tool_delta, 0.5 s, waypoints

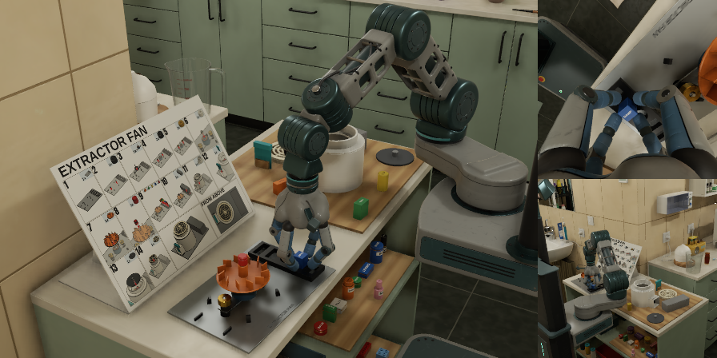R 53 760 1081, 0 100 0, -81 0 58, 33, tips 0 -26 157, 26 0 157, 0 26 157, -26 0 157. Base. Camera 797, -1 47 88, 100 1 0

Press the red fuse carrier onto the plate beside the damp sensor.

R500500459501500500499t500499500i500500500m500500500r500500500 B500500500
